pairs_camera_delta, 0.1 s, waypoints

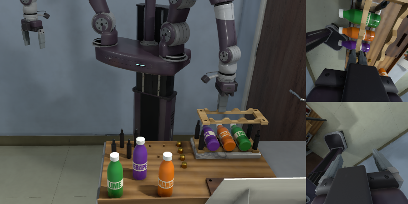R -601 -293 1522, -4 90 44, -89 -23 40, 94. L 277 24 1215, -4 90 44, 7 44 -90, 11. Base. Camera 752, 4 -90 -44

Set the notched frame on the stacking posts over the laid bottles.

R: position x=+0 y=+0 z=+0 | L: position x=-2 y=+2 z=+18 rotation rx=+0.7 ry=+0.3 rz=+0.2 grip=-11 | base forward=+0 left=+0 turn_left=-0.1
